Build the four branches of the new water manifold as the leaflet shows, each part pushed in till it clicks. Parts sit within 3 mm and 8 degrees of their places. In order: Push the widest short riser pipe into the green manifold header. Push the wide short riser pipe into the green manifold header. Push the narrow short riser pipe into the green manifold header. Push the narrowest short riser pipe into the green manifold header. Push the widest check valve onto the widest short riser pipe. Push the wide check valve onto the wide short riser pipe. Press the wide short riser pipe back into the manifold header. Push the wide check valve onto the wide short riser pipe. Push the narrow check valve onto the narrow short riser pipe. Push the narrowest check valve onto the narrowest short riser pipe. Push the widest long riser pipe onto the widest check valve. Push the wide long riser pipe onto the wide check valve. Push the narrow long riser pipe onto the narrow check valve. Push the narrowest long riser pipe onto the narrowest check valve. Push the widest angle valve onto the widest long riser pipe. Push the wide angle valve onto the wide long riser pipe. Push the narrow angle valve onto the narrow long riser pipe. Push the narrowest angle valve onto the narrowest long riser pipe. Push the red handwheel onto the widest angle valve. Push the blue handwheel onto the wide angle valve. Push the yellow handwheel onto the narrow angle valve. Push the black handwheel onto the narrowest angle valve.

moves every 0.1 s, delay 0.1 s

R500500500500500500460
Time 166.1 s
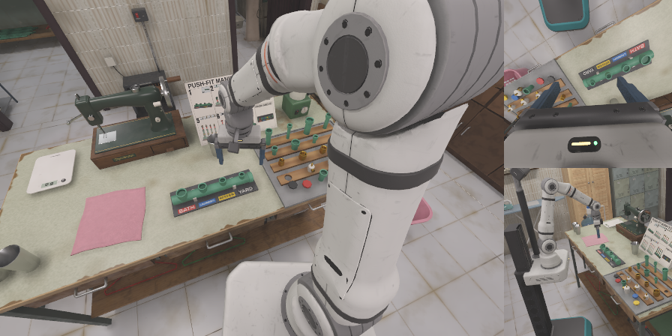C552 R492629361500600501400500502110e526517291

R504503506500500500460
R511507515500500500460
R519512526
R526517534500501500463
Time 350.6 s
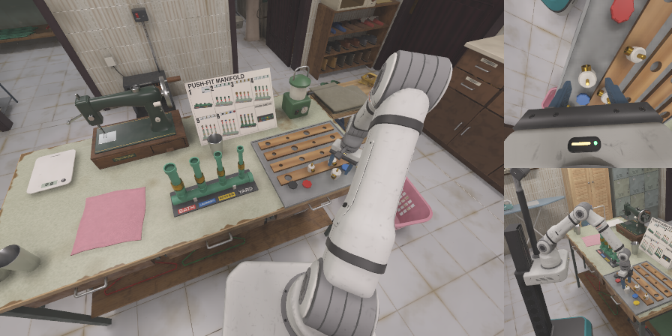C552 R593684396500600500423500564064e569553340

R501510501499499500500
R501515501
R501517501
R500518500
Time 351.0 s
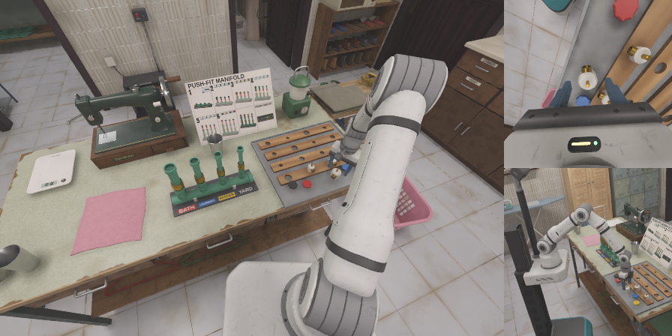C552 R593687396500600499423500563064e570556342

R500516500
R500510500
hold
hold
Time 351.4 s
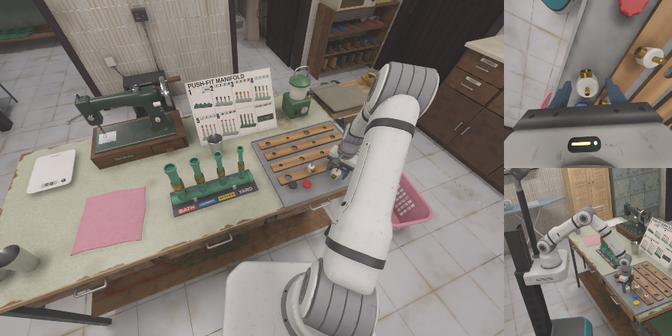C552 R593694396500600499423500563064e571560345

R500499500500500500465
hold
hold
hold
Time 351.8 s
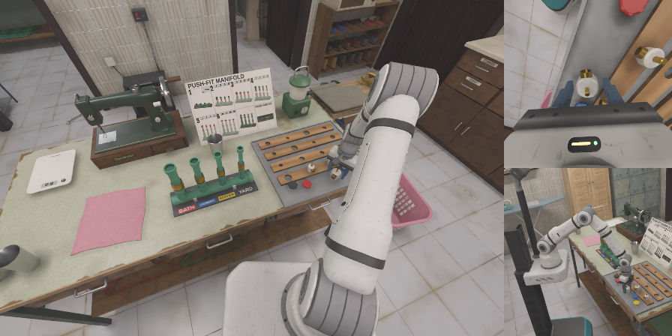C552 R593694396500600499423500563051e571560345

hold
hold
hold
hold
R498488499
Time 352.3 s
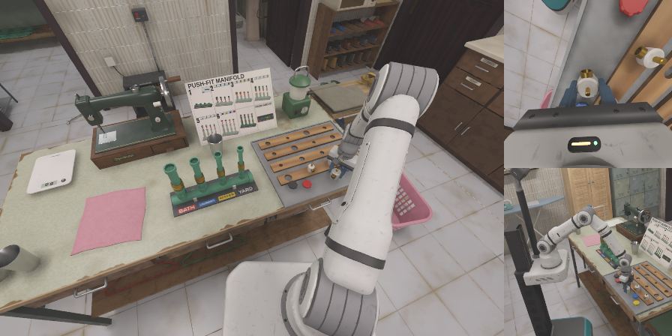C552 R593694396500600499423500563039e571560345

R495476499501499501500
R483466497501497501500
R471464494500495500500
R461465493500493500500
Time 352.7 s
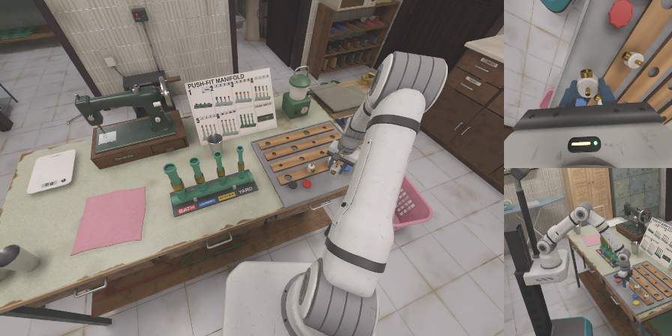C552 R588684395499600500421499561039e568554341

R457467492500492500500
R455470491499491500500
R454471491499491500500
R453472491500492500500
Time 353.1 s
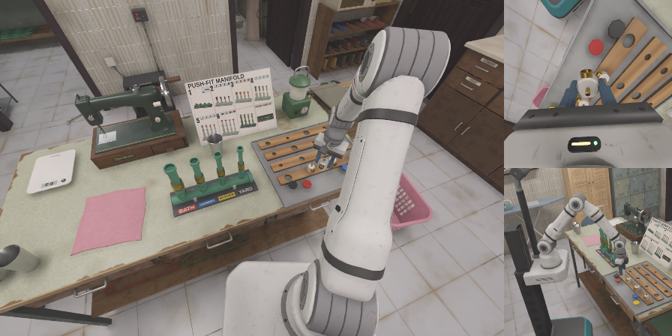C552 R571670392500600500414500551039e556542334

R454471491500492501500
R454471491500491501500
R453472492500491501500
R453473491499491500500
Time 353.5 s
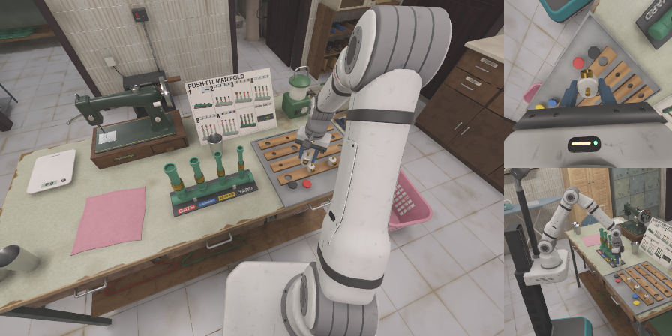C552 R551658389500600501409500540039e545533325

R453474491499491500500
R452475491500491501500
R451475491500491501500
R451476491500491500500
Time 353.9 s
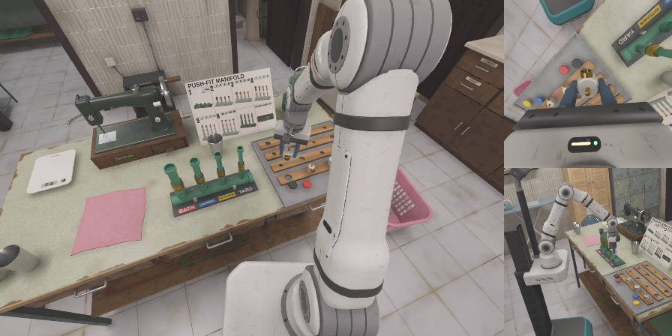C552 R531648385500600500404500528039e536527317

R451477492500491500500
R450479492500491501500
R450480491500491501500
R449482491500491500500
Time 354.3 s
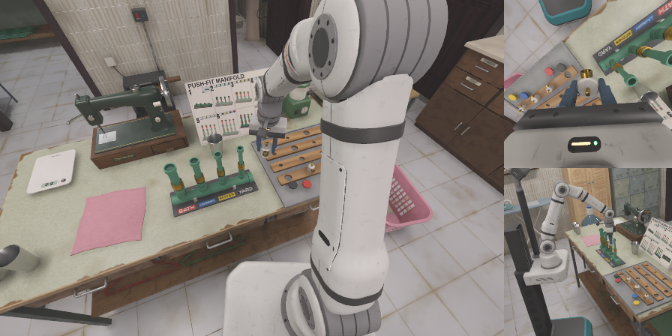C552 R511638382500600500401500516039e529523310

R449482491500490500500
R448484491499490501500
R448485491500490501500
R448487491500490501500
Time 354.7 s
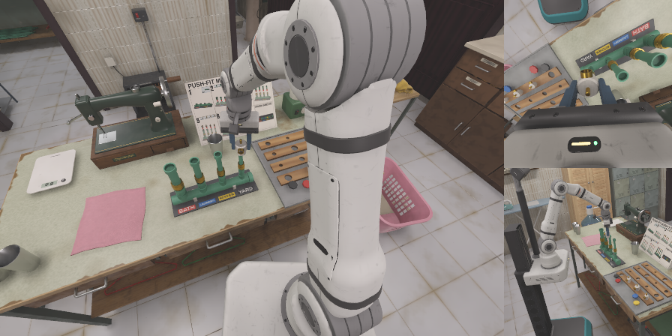C552 R489631378500600500400500502039e522523306

R447488491500490500500
R447490491500491500500
R446492491500490501500
R446493490500490501500
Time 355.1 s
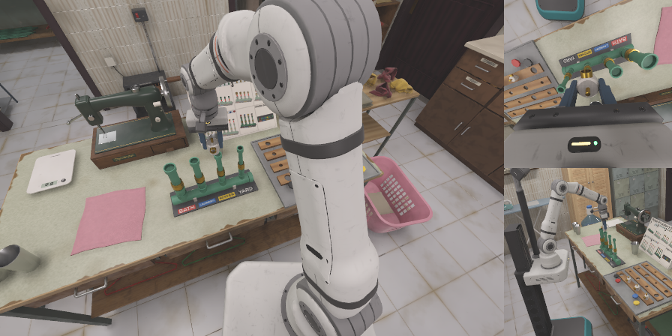C552 R467627375500600501401501488039e513524305

R447495490500490500500
R446499491500490500500
R447504491499490501500
R454512492500492501500
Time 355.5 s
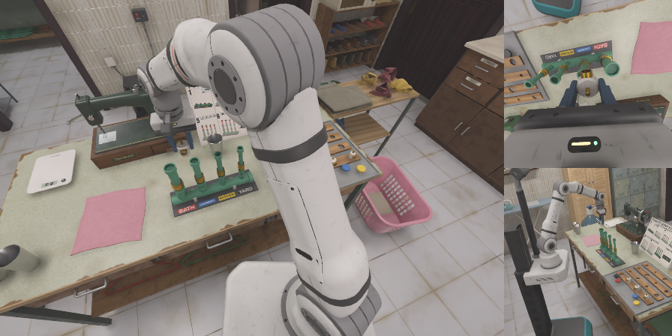C552 R444625371500600501404501473039e503528306

R464519494500494501500
R478522497500496500500
R490521499500498500500
R498513500
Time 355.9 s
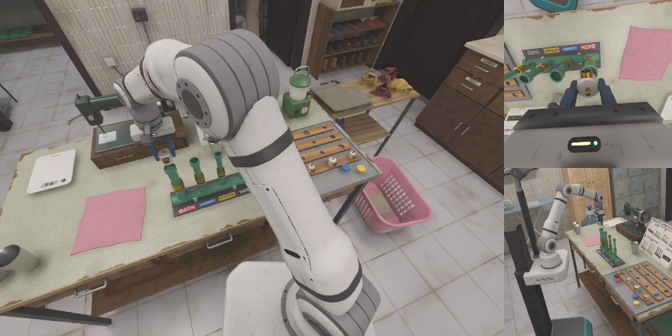C552 R431633369500600500406500466039e493535309

hold
hold
hold
R500500500
R500502499
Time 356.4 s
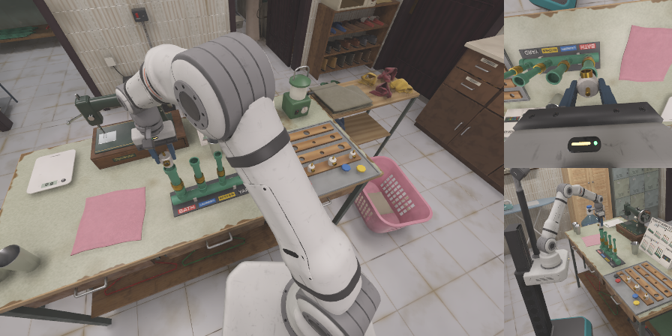C552 R431635369500600500406500465039e492536310

R499504499500501500500
R499505499
R499505499500501500500
R500506499
